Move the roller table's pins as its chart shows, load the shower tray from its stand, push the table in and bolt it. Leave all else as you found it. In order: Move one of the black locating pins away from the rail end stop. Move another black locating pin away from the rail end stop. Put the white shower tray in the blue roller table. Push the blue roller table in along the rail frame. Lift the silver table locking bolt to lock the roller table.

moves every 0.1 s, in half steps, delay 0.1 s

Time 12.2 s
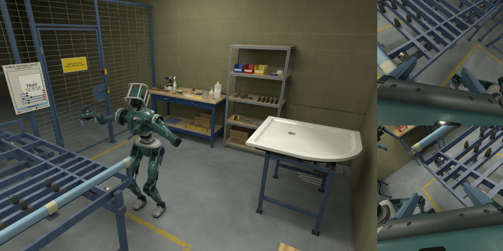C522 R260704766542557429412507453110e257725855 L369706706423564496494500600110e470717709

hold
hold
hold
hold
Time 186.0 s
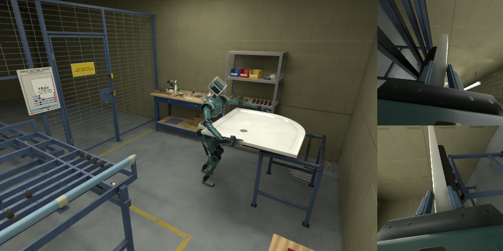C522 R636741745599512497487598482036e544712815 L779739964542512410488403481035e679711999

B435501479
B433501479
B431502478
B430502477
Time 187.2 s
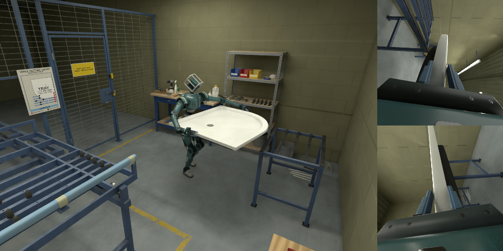C522 R522741793597511477485597483036e445712881 L707739978523510403483403486035e620711999

B424502475
B425502476
B425501476
B426501476
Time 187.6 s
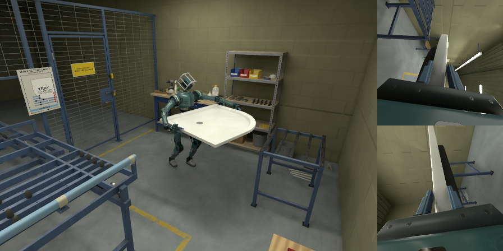C522 R478741820594512469483598486036e413712910 L678739988515511402482403486035e601711999

B426501476
B427502477
B429502477
B430502477
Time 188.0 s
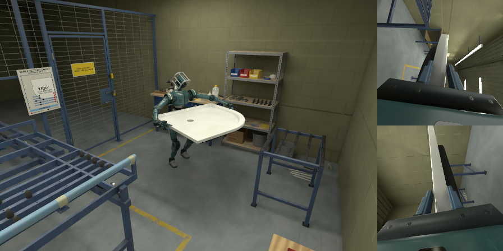C522 R447741842592511463482598486036e385712940 L657739997508511401481403488035e583711999

B432501478
B433501479
B436501479
B437501479
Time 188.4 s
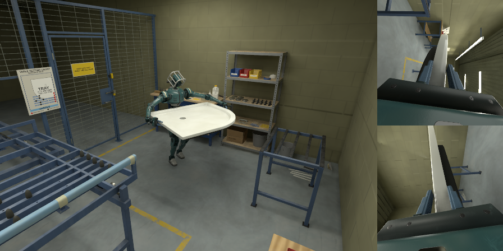C522 R412741871589511456482598487036e360712970 L633738999501511401480403490035e568711999

B439501480
B442501482
B444501482
B447501483
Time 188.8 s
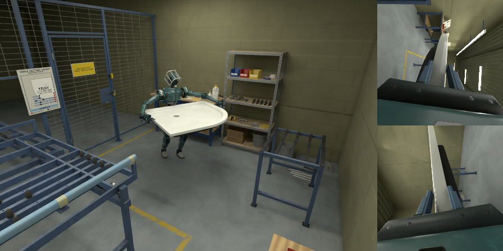C522 R385741896586512450480598490036e340712998 L615739999495512401480403489035e555711999

B449501484
B452501484
B455501485
B458500486
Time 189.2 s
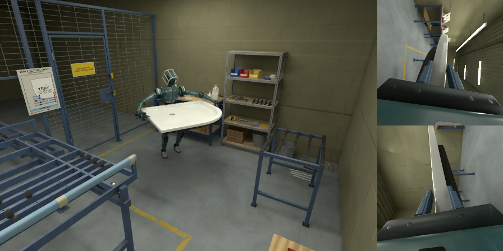C522 R367741916584511447481598489036e324712999 L602738999490510401479403492035e545711999

B461500488
B464500489
B468500489
B471500490
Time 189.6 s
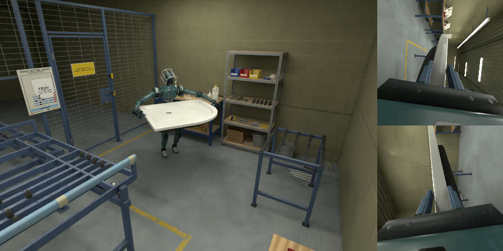C522 R349741936581512443479598492036e313712999 L589739999486512402479403491035e538711999

B474501492
B478501493
B482500494
B485500495
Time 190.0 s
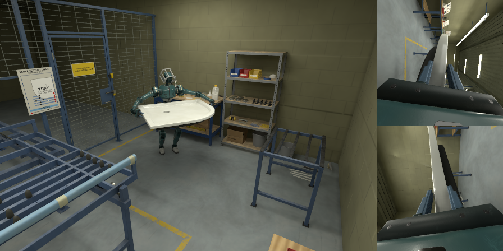C522 R340741949580511441480598491036e306712999 L582738999483510402479403493035e534711999

B488500496
B492500498
hold
hold
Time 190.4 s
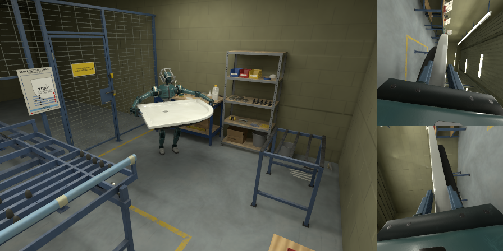C522 R335741954579512440479598493036e303712999 L579739999482512402479403492035e532711999

hold
hold
hold
hold
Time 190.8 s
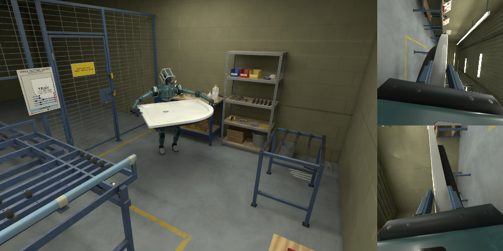C522 R336741954579511440479597491036e303712999 L579739999482511402479403493035e532711999

hold
hold
hold
hold
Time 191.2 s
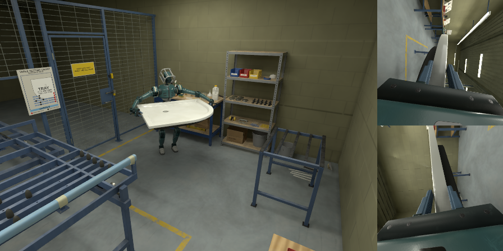C522 R336741954579511440479597492036e303712999 L579739999482511402479403493035e532711999

B500499498
B500498497
B500498496
B500497495
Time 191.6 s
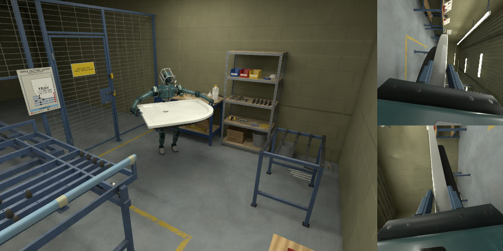C522 R335741954579512440479597492036e302712999 L579739999482511402479403493035e531711999

B501496493
B501496492
B501496491
B500495490
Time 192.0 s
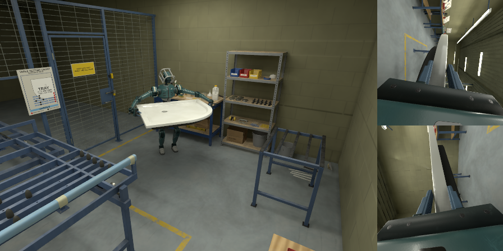C522 R330741955578511438479597492036e299712999 L575739999480511403478403494035e530711999

B500494489
B500493488
B501493487
B501493486
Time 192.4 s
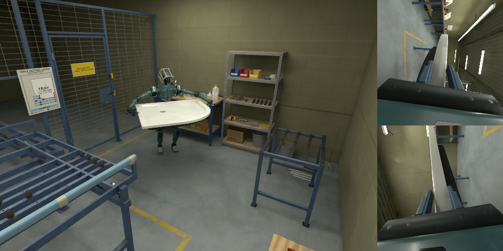C522 R321741956576512436479597494036e294712999 L569739999477512403479403493035e527711999

B501492485
B501491484
B501491483
B500491483
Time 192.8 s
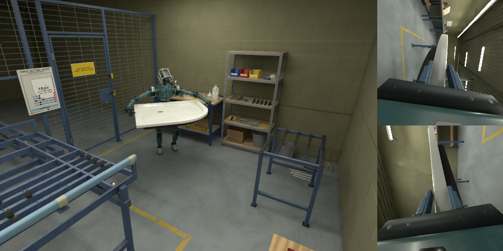C522 R309741958573511432479597493036e287712999 L560739999472510404478403496035e523711999

B500490482
B501489481
B501489480
B501489479
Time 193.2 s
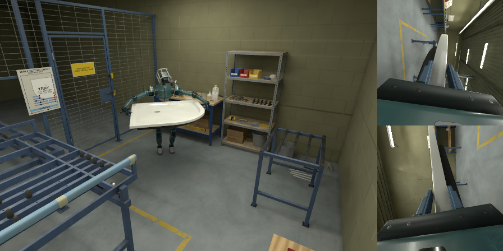C522 R296741961569512429478597496036e278712999 L551739999468512406478403495035e518711999

B501489478
B501488478
B501488478
B501488477
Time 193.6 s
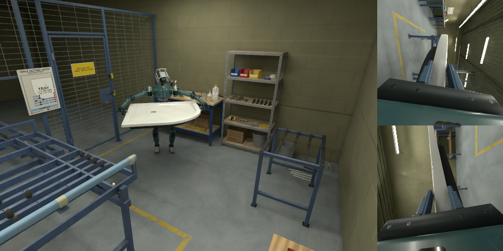C522 R277741967564511424478597496036e269712999 L535739999461510409478403498035e511711999

B501487476
B501487476
B501487476
B501487476
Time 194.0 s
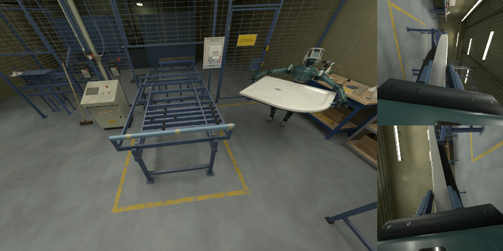C542 R793752806473512404485597517036e880723877 L971750615403512481485403517035e999722696

B501487476
B501487475
B501487475
B501486475
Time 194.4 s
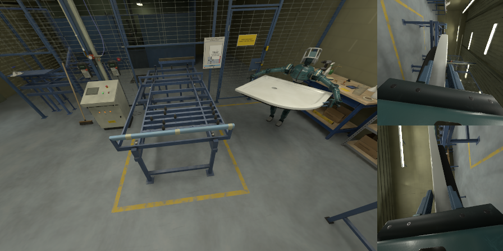C542 R788752828465512407486597517036e881723890 L949750622401511489487403518035e999722697

B501486475
B501487475
B501487476
B501487476
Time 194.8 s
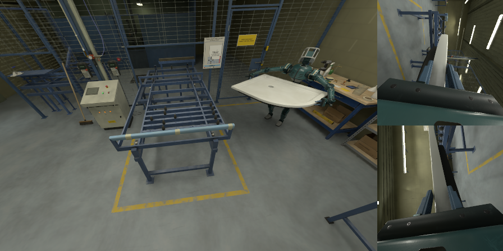C542 R785752849458511410487598518036e882723903 L930749631401511496489403520035e999722699

B501487476
B501487476
B501487477
B501488477
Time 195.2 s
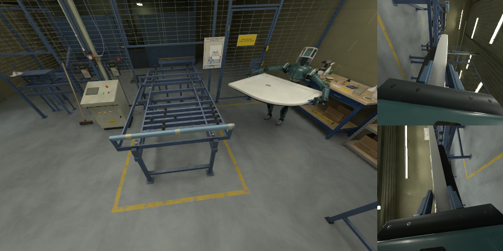C542 R783752868452512413490597520036e884723916 L912750641401512504489403520035e999722702

B501488477
B501488478
B501489479
B501489479
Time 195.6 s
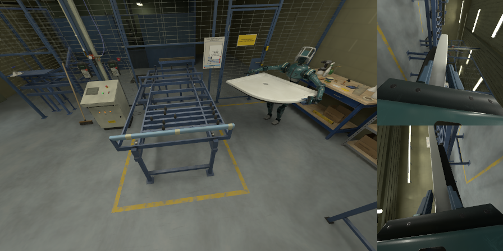C542 R783752887446511417489597520036e887723927 L896749651401510511492403521035e993722706

B501489480
B501489481
B501490481
B500491482
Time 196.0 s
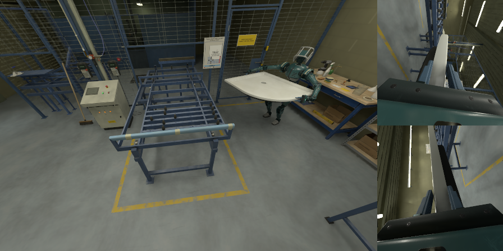C542 R784752904441512420492597521036e890722938 L882750661402512517492403521035e983721710

B500491483
B501491484
B501492485
B501493486
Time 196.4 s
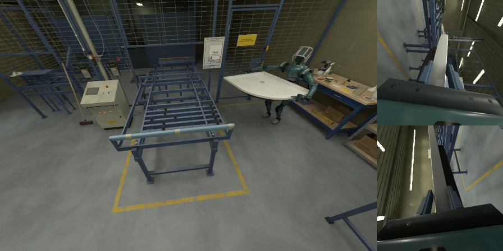C542 R786752918437511423492597521036e894723946 L871749671403510522495403522035e974722714

B501493487
B501493488
B500494489
B500495490
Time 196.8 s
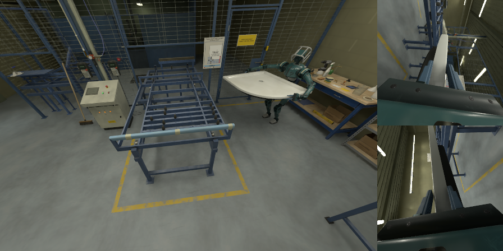C542 R788752928434512426494597521036e896723952 L862750678404512526494403522035e967722717

B500496491
B500496492
B500496494
B501497495
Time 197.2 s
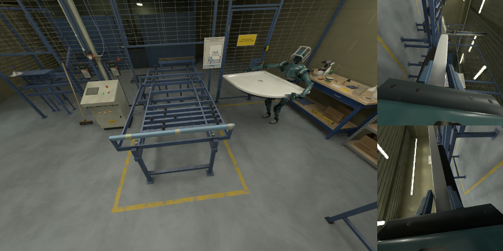C542 R789752935432511428493597521036e899723957 L857749683405511528496403522035e963722719

B501498496
B500498497
B500499498
hold
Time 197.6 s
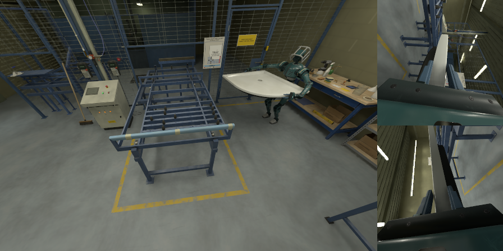C542 R790752939431512429494597522036e900723959 L854750686405511530495403522035e961722721

hold
hold
hold
hold
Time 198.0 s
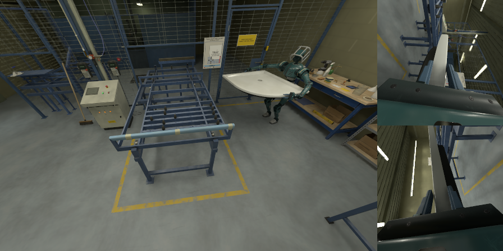C542 R790752940431512429495597522036e900723959 L854750686405511530495403522035e960722721

hold
hold
hold
hold
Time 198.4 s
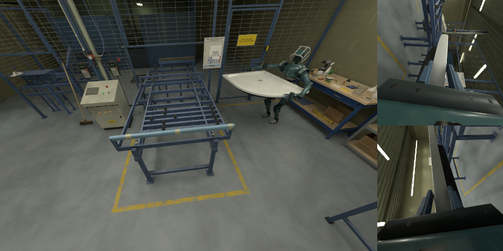C542 R790752940430511429493597521036e900723959 L854749686405510530496403522035e960722721

B501500500
B504500500
B508500500
B511500499
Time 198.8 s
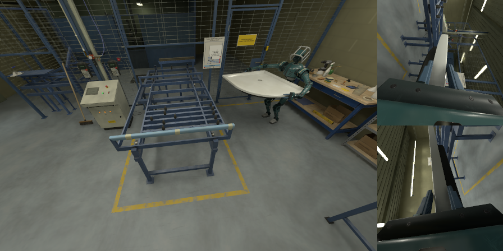C542 R790752939431513429495597522036e899722959 L854750686405512530495403522035e960721720

B515501499
B519501499
B523500499
B527500498
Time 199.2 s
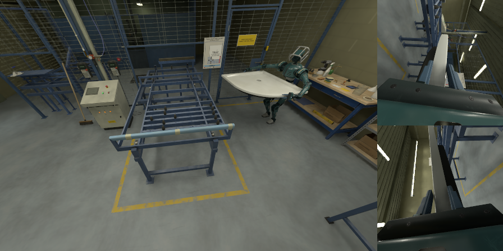C542 R785752938430511429494597521036e893723957 L848749685405510530496403522035e953722719

B530501498
B533501498
B536501498
B540501498
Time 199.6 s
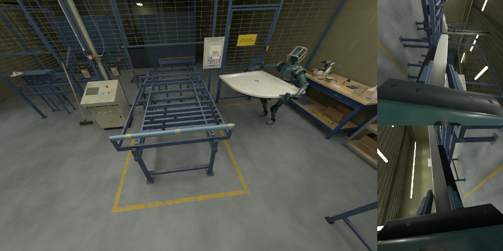C542 R772752936430512430495597522036e881723954 L834750682406512531495403522035e940721715

B544501498
B546501497
B549501497
B552501497
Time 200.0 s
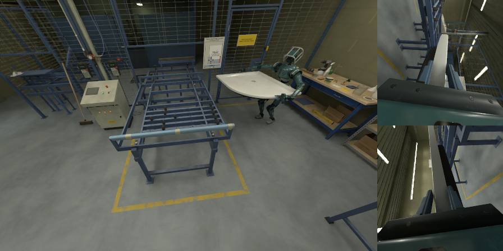C542 R757752932430511430494597522036e864723950 L817749678406511531496403522035e921722711

B555501497
B558501497
B560501497
B562501496
